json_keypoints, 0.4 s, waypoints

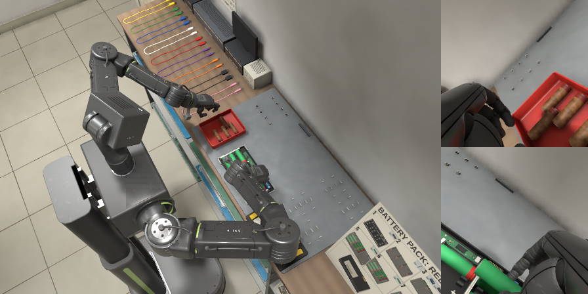R 445 -65 82, -4 11 -99, 100 -1 -4, 6, tips 13 26 104, 13 52 105, 6 38 53, -8 36 47, -18 35 43. L 430 271 101, 10 -1 -99, -99 10 -10, 13, tips 14 -21 90, 14 -57 92, 5 -36 62, -9 -34 55, -18 -32 50. Base. Camera 103 -617 1370, 19 49 -85, 88 -47 -7
{"right": {"points": [449.7, -78.6, 201.5, 431.9, -65.0, 82.8, 457.8, -65.3, 81.8], "thumb": [12.6, 26.3, 104.2], "index": [12.8, 51.9, 105.4], "middle": [5.6, 37.7, 53.1], "ring": [-8.3, 35.8, 46.9], "little": [-18.1, 34.7, 42.7]}, "left": {"points": [417.7, 272.3, 220.7, 413.9, 272.5, 99.7, 446.2, 269.4, 103.1], "thumb": [14.1, -21.4, 90.1], "index": [14.3, -57.2, 91.5], "middle": [5.3, -36.2, 62.1], "ring": [-8.6, -34.1, 55.3], "little": [-18.2, -32.3, 50.3]}, "base": [0.0, 0.0, 0.000]}

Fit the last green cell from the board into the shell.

{"right": {"points": [429.7, -18.0, 184.9, 418.7, -1.5, 66.1, 438.7, -2.0, 65.9], "thumb": [13.6, 37.6, 100.8], "index": [14.8, 41.5, 101.8], "ring": [-8.4, 36.0, 46.7], "little": [-17.8, 34.7, 42.7]}, "left": {"points": [417.5, 273.4, 220.3, 413.9, 273.5, 99.3, 445.9, 270.4, 102.6], "thumb": [14.2, -21.6, 90.2], "index": [14.4, -57.0, 91.5], "middle": [5.3, -36.2, 61.8], "little": [-17.9, -32.3, 50.5]}, "base": [0.0, -0.1, 0.000]}
